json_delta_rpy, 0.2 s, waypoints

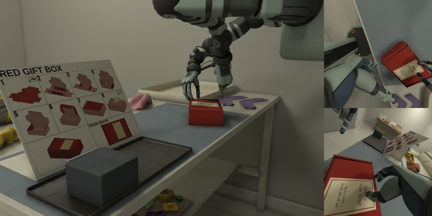R 517 -13 876, -30 0 -95, 3 100 0, 39, tips 13 14 104, 20 65 105, 5 65 105, -8 34 56. L 369 36 958, 57 -71 -42, 46 -16 88, 61, tips 13 11 103, 13 -89 104, 5 -37 62, -8 -34 55. Base. Camera -220 1002 1123, 66 -72 -23, -74 -67 1

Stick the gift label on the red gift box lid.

{"right": {"position": {"x": -4.8, "y": -12.5, "z": -4.0}, "rotation": {"roll": 0.1, "pitch": -16.3, "yaw": 35.2}, "thumb": {"thumb_x": 0.1, "thumb_y": -0.1, "thumb_z": 0.0}, "index": {"index_x": 0.0, "index_y": -0.3, "index_z": 0.0}, "middle": {"middle_x": -0.1, "middle_y": -0.2, "middle_z": 0.2}, "ring": {"ring_x": 0.0, "ring_y": 0.0, "ring_z": -0.7}}, "left": {"position": {"x": 1.5, "y": -1.2, "z": -1.0}, "rotation": {"roll": 0.0, "pitch": 0.0, "yaw": 0.1}, "grip": 0.75, "thumb": {"thumb_x": -0.1, "thumb_y": 0.1, "thumb_z": -0.3}, "index": {"index_x": -0.1, "index_y": 0.3, "index_z": -0.2}, "middle": {"middle_x": 0.0, "middle_y": 0.0, "middle_z": 0.1}, "ring": {"ring_x": 0.0, "ring_y": 0.0, "ring_z": -0.6}}, "base": {"forward": 0.0, "left": -0.1, "turn_left": 0.0}}
